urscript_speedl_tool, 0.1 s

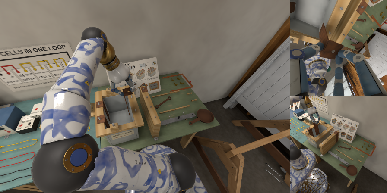R -67 389 398, 35 93 10, 89 -36 27, 25, tips 0 -48 146, 5 4 146, -5 4 146. Base. Camera 773, 0 74 67, 100 0 0

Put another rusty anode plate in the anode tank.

speedl(in_tool([-0.007, -0.067, 0.245, 0.00, 0.00, 0.00]), a=5)
rq_move(216)
set_thumb([0.000, 0.000, 0.000])
set_index([0.000, 0.000, 0.000])
set_middle([0.000, 0.000, 0.000])
set_base([0.000, 0.000, 0.00])
